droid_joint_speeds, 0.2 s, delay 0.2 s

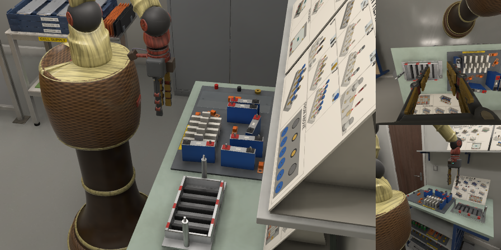R joints 45 6 28 97 -1 50 -41, 397 -376 329, -1 -1 -100, 6 100 -1, 47. Torso joints 407. Base. Camera 707 -1544 1136, -16 79 -59, 99 16 -4

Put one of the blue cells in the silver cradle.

[-0.42, 0.38, 0.00, -0.33, -0.04, -0.06, 0.48, 0.69, 0.000, 0.000, 0.000, 0.00]
